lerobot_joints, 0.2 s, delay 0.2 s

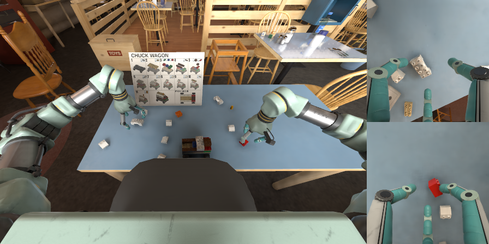R joints 63 62 -70 119 -139 112 135, 410 -319 762, 0 1 -100, 47 88 1, 56, tips 0 -36 147, 31 18 146, -31 18 147. L joints 66 44 -62 98 -152 128 173, 509 265 784, 0 0 -100, -99 16 0, 92, tips 0 54 146, 46 -27 147, -47 -27 147. Torso joints 249. Base. Head 0 52. Camera 101 -1 1277, 62 0 -79, 0 -100 0
{"right_j1.pos": 63.0, "right_j2.pos": 62.4, "right_j3.pos": -69.5, "right_j4.pos": 118.7, "right_j5.pos": -139.4, "right_j6.pos": 112.4, "right_j7.pos": 135.3, "right_grip.pos": 39, "right_thumb_x.pos": 0.0, "right_thumb_y.pos": -36.1, "right_thumb_z.pos": 146.9, "right_index_x.pos": 30.9, "right_index_y.pos": 17.9, "right_index_z.pos": 146.4, "right_middle_x.pos": -31.0, "right_middle_y.pos": 17.6, "right_middle_z.pos": 146.8, "left_j1.pos": 65.5, "left_j2.pos": 43.8, "left_j3.pos": -61.7, "left_j4.pos": 98.3, "left_j5.pos": -152.1, "left_j6.pos": 128.5, "left_j7.pos": 173.0, "left_grip.pos": 65, "left_thumb_x.pos": 0.0, "left_thumb_y.pos": 54.1, "left_thumb_z.pos": 146.4, "left_index_x.pos": 46.4, "left_index_y.pos": -27.1, "left_index_z.pos": 146.8, "left_middle_x.pos": -46.8, "left_middle_y.pos": -27.3, "left_middle_z.pos": 146.8, "t1.pos": 248.5, "forward.pos": 0.0, "left.pos": 0.0, "turn_left.pos": 0.0, "pan.pos": 0.0, "tilt.pos": 51.6}

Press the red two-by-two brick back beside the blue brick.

{"right_j1.pos": 62.7, "right_j2.pos": 60.5, "right_j3.pos": -70.1, "right_j4.pos": 122.1, "right_j5.pos": -141.4, "right_j6.pos": 114.1, "right_j7.pos": 139.3, "right_grip.pos": 39, "right_thumb_x.pos": 0.0, "right_thumb_y.pos": -36.2, "right_thumb_z.pos": 146.9, "right_index_x.pos": 30.9, "right_index_y.pos": 18.0, "right_index_z.pos": 146.3, "right_middle_x.pos": -31.5, "right_middle_y.pos": 18.2, "right_middle_z.pos": 146.8, "left_j1.pos": 65.5, "left_j2.pos": 43.8, "left_j3.pos": -61.7, "left_j4.pos": 98.3, "left_j5.pos": -152.1, "left_j6.pos": 128.5, "left_j7.pos": 173.0, "left_grip.pos": 65, "left_thumb_x.pos": 0.0, "left_thumb_y.pos": 53.9, "left_thumb_z.pos": 146.4, "left_index_x.pos": 46.7, "left_index_y.pos": -27.2, "left_index_z.pos": 146.8, "left_middle_x.pos": -47.2, "left_middle_y.pos": -27.4, "left_middle_z.pos": 146.8, "t1.pos": 248.5, "forward.pos": 0.0, "left.pos": 0.0, "turn_left.pos": 0.0, "pan.pos": 0.1, "tilt.pos": 51.6}
